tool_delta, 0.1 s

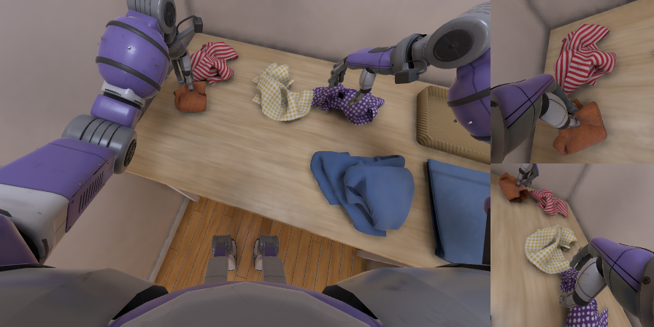R 261 366 349, 0 100 -1, -50 0 87, 55, tips 15 12 124, 21 82 125, 4 82 125, -13 83 122. L -176 433 443, 9 93 -36, 23 -38 -90, 3, tips 13 -35 126, 20 -52 126, 5 -54 125, -13 -48 122. Base. Head 0 69. Camera 1297, 0 93 36, 100 0 0

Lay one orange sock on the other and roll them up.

R500500500500500500499t500500500m500501500 L500490503496501497497t506465484i499520492m500508496r500501499 B500500500 E500500
